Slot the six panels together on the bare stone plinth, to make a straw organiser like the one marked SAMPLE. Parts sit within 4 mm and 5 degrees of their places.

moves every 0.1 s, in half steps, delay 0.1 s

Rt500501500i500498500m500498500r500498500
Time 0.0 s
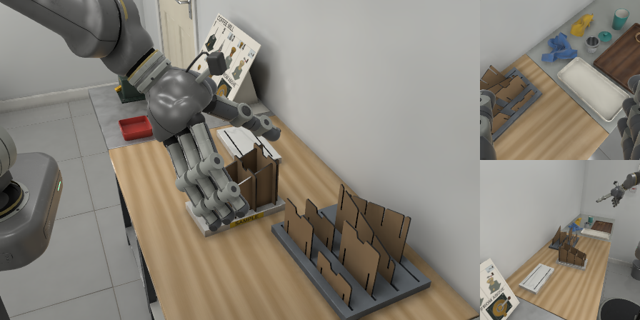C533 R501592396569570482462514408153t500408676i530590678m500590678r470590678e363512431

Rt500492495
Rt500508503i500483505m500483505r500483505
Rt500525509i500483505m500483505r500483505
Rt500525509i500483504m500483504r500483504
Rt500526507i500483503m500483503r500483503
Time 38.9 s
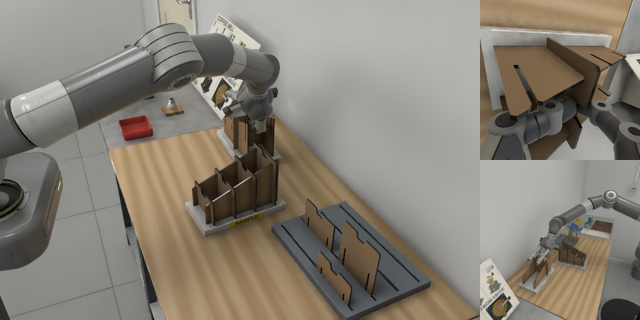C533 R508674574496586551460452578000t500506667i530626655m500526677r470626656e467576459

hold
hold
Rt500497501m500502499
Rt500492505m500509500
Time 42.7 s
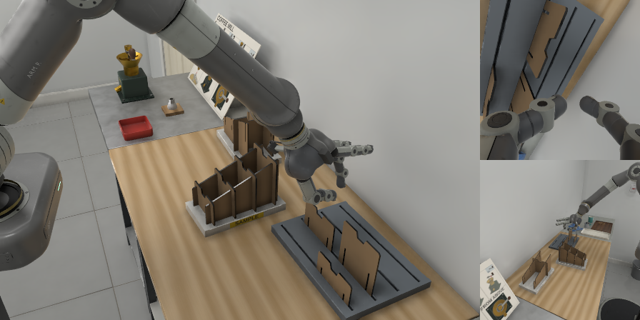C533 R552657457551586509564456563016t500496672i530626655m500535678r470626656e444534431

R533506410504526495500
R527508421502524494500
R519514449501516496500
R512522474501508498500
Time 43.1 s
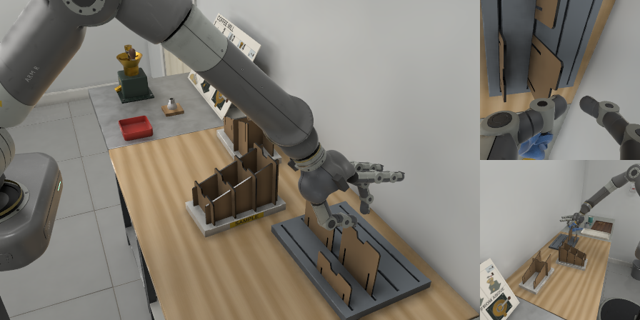C533 R558658441554584502572453551016t500496672i530626655m500535678r470626656e446536428

R506518489
R501506498
hold
hold
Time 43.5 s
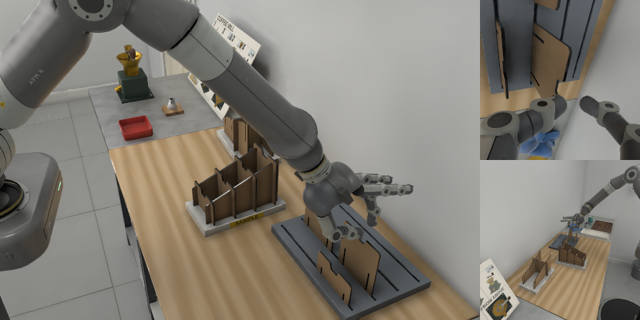C533 R559661438554584502573452549016t500496672i530626655m500535678r470626656e448537429

R499516502
R497534501501500498500
R497542501
R500542500
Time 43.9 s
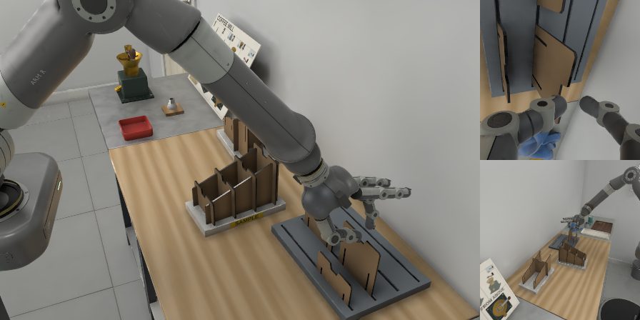C533 R558666439555584502572452549016t500496672i530626655m500535678r470626656e450540430

R500536500
R500526500
R500512500
hold
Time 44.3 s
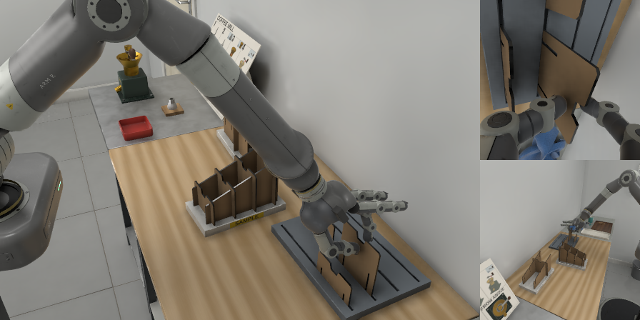C533 R558673439555584502572451549016t500496672i530626655m500535678r470626656e453543432

hold
Rt500511492m500491500
R500500500m500487498
Rm500486496
Rm500486496
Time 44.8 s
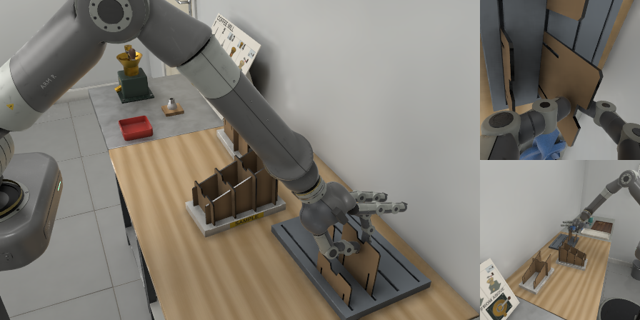C533 R558673439555583502572451549000t500504665i530626655m500526677r470626656e453543432

Rt500504498m500485495
Rt500504499
Rt500505500m500486495
Rt500506500
hold
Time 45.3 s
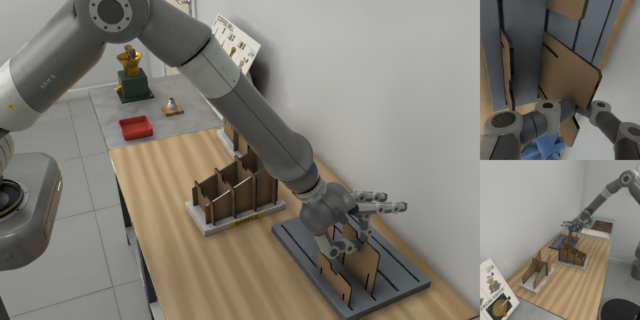C533 R558673439555583502572451549000t500506667i530626655m500525677r470626656e453543432

hold
hold
hold
R500476500
R500450500
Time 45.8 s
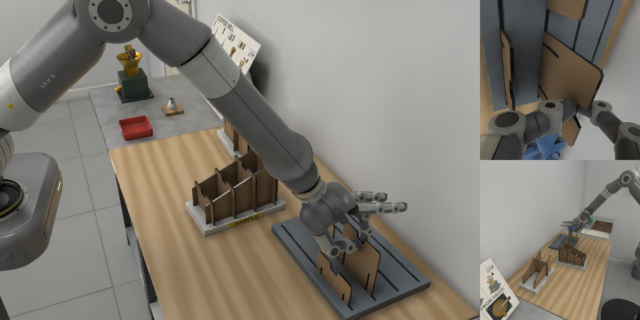C533 R558673439555584502572452549000t500506667i530626655m500526677r470626656e452542432

R499424504
R495408507500498500500
R493402519500494500500
R490402528500490500500
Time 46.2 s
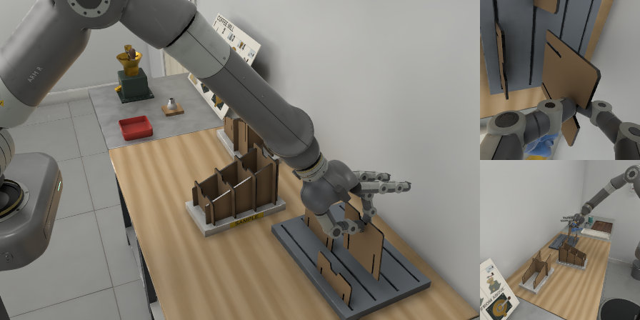C533 R558655440555583502571451550000t500506668i530626655m500526677r470626656e443533428

R484408543499484502500
R479416556499480502500
R475428568502476501500
R471440579502472501500
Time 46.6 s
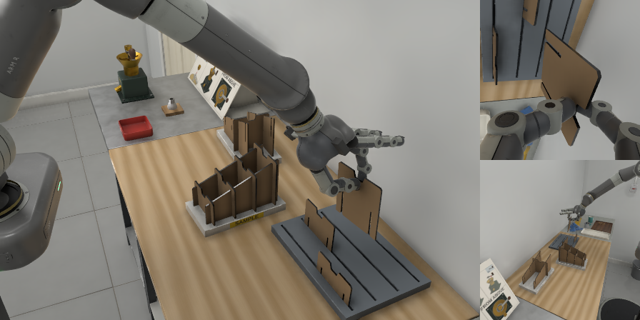C533 R553633453554583511563451561000t500506668i530626655m500526677r470626656e433526424

R468454586500468500500
R467464590500466500500
R465476594501466503500
R465484596501466503500e507506486
